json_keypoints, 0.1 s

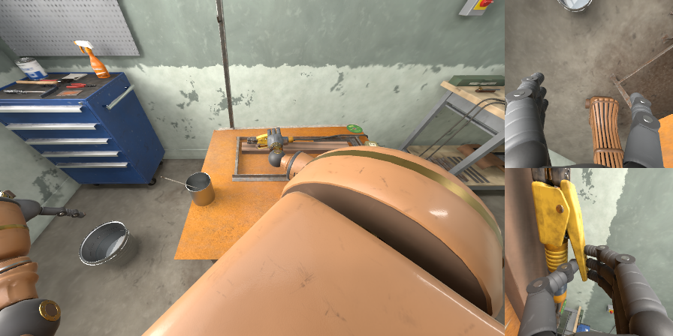R 543 -668 123, 66 -74 -16, 29 5 96, 7, tips 0 -22 144, 23 1 144, 0 2 145, -23 2 145. L 699 236 144, 0 0 -100, 0 -100 0, 126, tips 0 76 145, 23 -74 147, 0 -74 147, -23 -74 147. Camera 106 -57 662, 47 -48 -74, -71 -70 0
{"right": {"points": [464.0, -579.2, 141.7, 538.9, -668.5, 110.2, 546.5, -667.1, 135.7], "thumb": [0.0, -22.5, 143.7], "index": [23.0, 1.5, 144.3], "middle": [0.0, 1.8, 145.3], "ring": [-23.0, 2.3, 145.3]}, "left": {"points": [699.6, 235.4, 264.1, 699.5, 162.5, 144.0, 699.5, 308.6, 144.1], "thumb": [0.0, 75.8, 144.9], "index": [23.0, -74.1, 146.5], "middle": [0.0, -74.1, 146.5], "ring": [-23.0, -74.1, 146.5]}}

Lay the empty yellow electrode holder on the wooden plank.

{"right": {"points": [463.8, -578.4, 136.0, 539.3, -667.8, 107.7, 545.1, -666.8, 126.9], "thumb": [0.0, 1.4, 133.4], "index": [23.0, -6.7, 140.3], "middle": [0.0, -11.1, 138.5], "ring": [-23.0, -9.4, 139.0]}, "left": {"points": [699.3, 236.2, 264.0, 699.2, 163.2, 144.0, 699.2, 309.3, 144.1]}}
